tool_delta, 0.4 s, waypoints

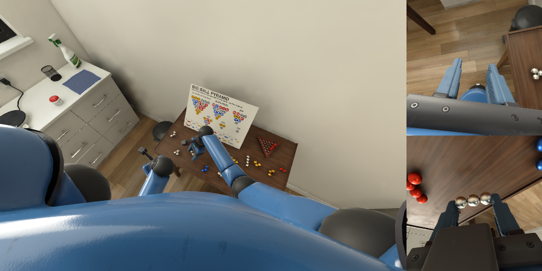R -67 851 326, -36 92 -16, 41 1 -91, 56. L -264 713 216, -54 80 27, 70 25 67, 40. Base. Head 9 62. Camera 903, 0 88 47, 100 0 0

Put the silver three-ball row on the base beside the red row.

R618551405502515481490 L500500499 B500500500
